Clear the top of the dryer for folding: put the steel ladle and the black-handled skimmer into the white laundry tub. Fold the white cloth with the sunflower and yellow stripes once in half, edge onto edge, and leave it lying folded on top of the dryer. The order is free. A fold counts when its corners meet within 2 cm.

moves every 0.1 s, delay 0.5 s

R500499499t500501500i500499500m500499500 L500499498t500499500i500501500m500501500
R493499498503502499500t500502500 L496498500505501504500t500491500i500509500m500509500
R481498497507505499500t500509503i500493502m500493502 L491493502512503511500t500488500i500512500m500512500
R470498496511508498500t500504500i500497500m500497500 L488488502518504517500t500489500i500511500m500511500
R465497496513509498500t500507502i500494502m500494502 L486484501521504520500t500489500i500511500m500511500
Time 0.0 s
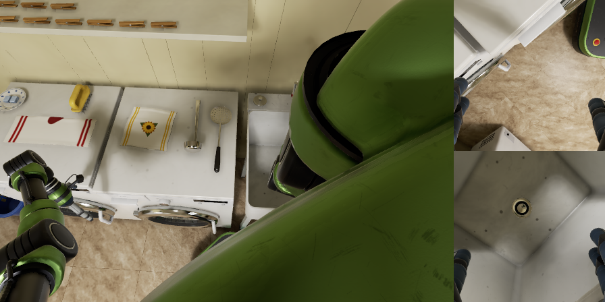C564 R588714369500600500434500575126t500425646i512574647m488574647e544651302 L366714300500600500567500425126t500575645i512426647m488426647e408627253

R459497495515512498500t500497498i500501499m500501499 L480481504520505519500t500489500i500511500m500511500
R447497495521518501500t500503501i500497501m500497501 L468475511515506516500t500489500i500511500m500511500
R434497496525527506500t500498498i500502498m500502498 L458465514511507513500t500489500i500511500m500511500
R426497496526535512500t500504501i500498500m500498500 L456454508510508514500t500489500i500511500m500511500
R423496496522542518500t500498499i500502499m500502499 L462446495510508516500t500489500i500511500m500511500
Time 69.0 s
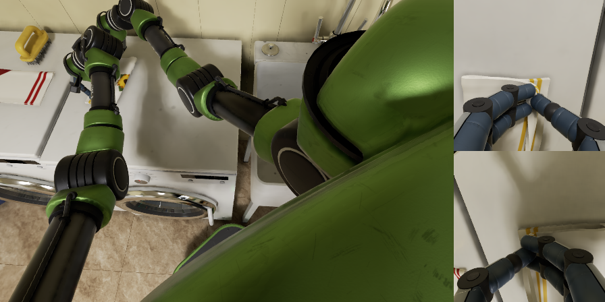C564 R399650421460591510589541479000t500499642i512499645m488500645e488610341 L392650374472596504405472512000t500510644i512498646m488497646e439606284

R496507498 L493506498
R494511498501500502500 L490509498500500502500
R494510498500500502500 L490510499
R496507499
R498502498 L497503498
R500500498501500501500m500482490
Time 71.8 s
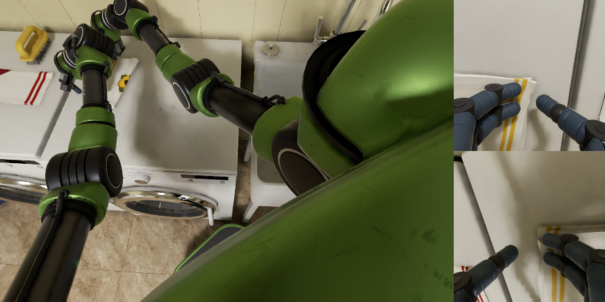C564 R394647422457590511587544479026t500479645i512522646m488522647e485607342 L386647374470595503405470512016t500516643i512483646m488483645e436604285

R522473506 L520473485
R511486502
R503496500
L499499498500500500500
hold
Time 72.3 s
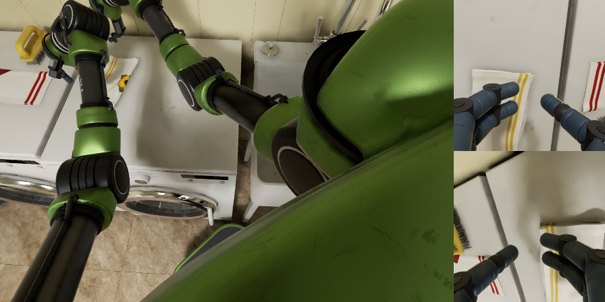C564 R402630424457590511587545479024t500479645i512520646m488521647e488607344 L392630369470595504406470512023t500521646i512481647m488481646e439608283

hold
hold
hold
R490510494 L491512505
R481522491 L481524511
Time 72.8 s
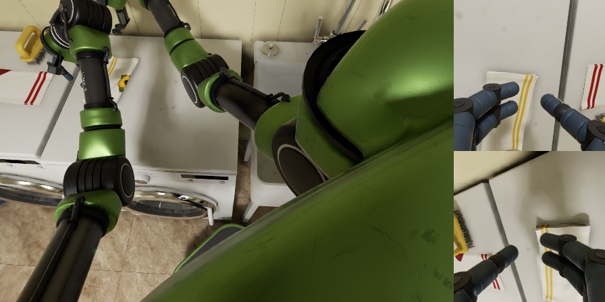C564 R406625426457590511587544479024t500479645i512520646m488521647e490607346 L396625367470595504405470512023t500521646i512481647m488481646e441610283

R473532487 L473534515
R472534488 L470535516
R473534487 L472535516
R476532489 L474533515
R482529492 L480531510
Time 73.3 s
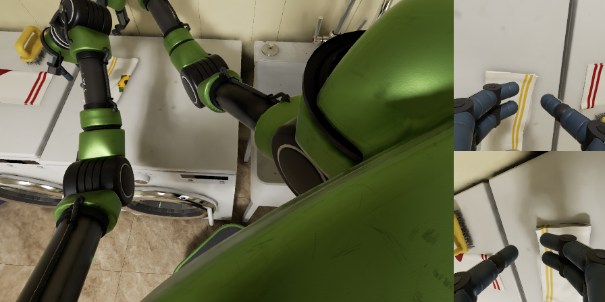C564 R404627425457590511587545479024t500479645i512520646m488521647e490607346 L394627368470595504406469512023t500521646i512481647m488481646e440610283

R487525495 L485528505
R492521498 L490524501
R493517498 L492520500
R494514499 L493516499
R495512498 L495514498
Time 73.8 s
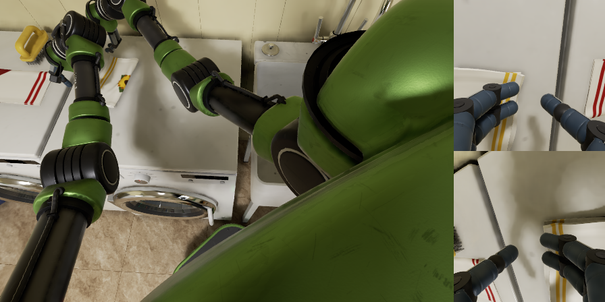C564 R393642421457590510587544479024t500479645i512520646m488521647e485606342 L383642375470595503405470512023t500521646i512481647m488481646e435602286

R497507498 L497508498
L499504497
R501500497
hold
Li500499500m500499500
